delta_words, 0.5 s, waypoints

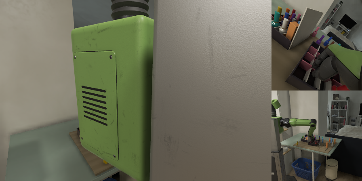R -35 434 833, -5 100 5, -65 -8 76, 0, tips 16 39 124, 24 53 126, 6 53 126, -10 42 59. Base. Camera 1310, 0 22 98, 100 0 0

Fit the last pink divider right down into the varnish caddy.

R down 8t500506498i499496498m500496498r500500500 B500500500
